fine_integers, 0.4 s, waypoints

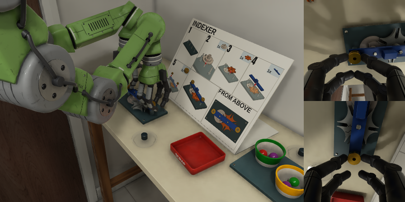R 487 20 59, 1 -7 -100, 99 16 0, 24, tips 19 -20 147, 18 20 147, -18 15 146, -18 -15 146. L 469 188 59, -14 1 -99, -11 -99 0, 20, tips 18 18 146, 18 -18 146, -18 -7 142, -18 7 142. Base. Camera 66 -574 569, 47 68 -56, 82 -57 -1
48718,1991,5933,20001,23501,-795,2383,1890,-1994,14660,1842,1989,14666,-1842,1522,14628,-1842,-1518,14631,46875,18827,5948,-31233,1762,2241,2036,1810,1836,14632,1842,-1800,14613,-1842,-689,14207,-1842,686,14206,0,0,0

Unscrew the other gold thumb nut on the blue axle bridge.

50016,2896,6006,6757,29920,-317,504,1890,-294,14060,1842,-411,13766,-1842,-378,13728,-1842,382,13731,47369,17476,5970,-29086,-13158,2069,536,1839,285,13988,1842,223,13728,-1842,311,13807,-1842,-314,13806,-16,4,0
